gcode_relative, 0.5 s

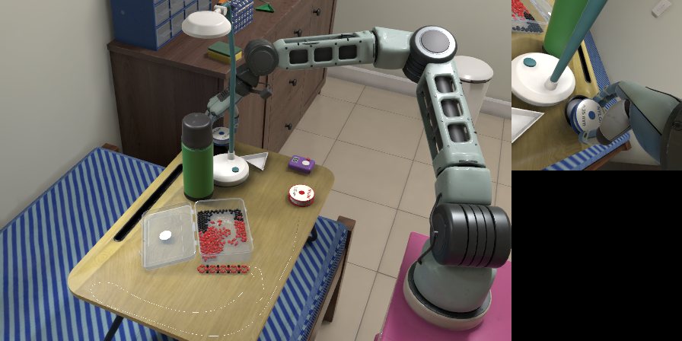R 893 -191 315, 0 0 -100, 69 73 0, 54, tips 13 7 104, 20 74 105, 5 74 105, -8 35 47, -19 35 42. Camera 393 856 1109, 28 -73 -62, -92 -39 5

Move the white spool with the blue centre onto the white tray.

G91 G1 X-42.5 Y-13.9 Z-3.2 A0.0 B0.0 C-18.2 S39.6
